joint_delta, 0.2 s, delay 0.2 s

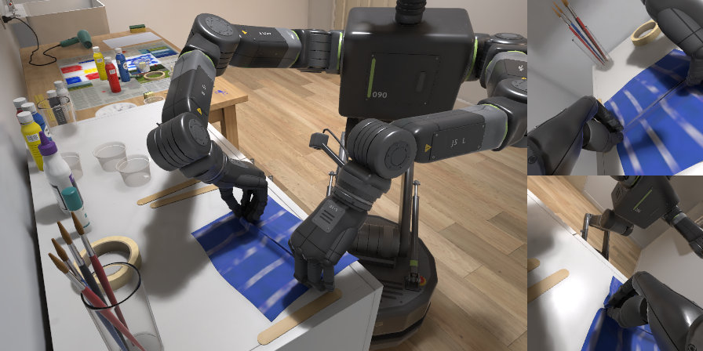R joints 121 34 -128 57 -32 101 53, 533 -286 16, 0 0 -100, -78 63 0, 0, tips 14 39 125, 20 52 126, 4 49 126, -13 47 121, -28 50 110. L joints 102 -5 -86 48 78 -59 17, 658 -134 16, 0 0 -100, -78 63 0, 0, tips 15 -38 125, 22 -51 126, 4 -50 125, -12 -47 122, -28 -49 109. Torso joints 169. Camera 1052 -94 482, -79 -22 -58, -25 97 -4

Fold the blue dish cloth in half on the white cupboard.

R566527517591519497575500t505534483i500482491m501489494r500500500l500500500 L534564518614493461552500t504466483i497521490m501508496r500500500l500499500
